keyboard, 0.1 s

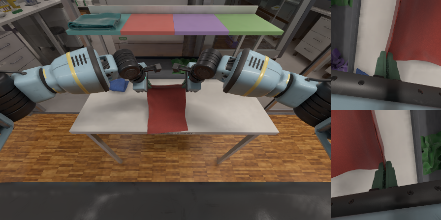R 94 381 457, -20 84 51, 0 -52 86, 3. L -82 383 458, 21 84 50, -1 52 -86, 3. Base. Head 0 52. Camera 1344, 0 78 62, 100 0 0

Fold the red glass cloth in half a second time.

R> f1 w6 x1 L> f2 w6 x3
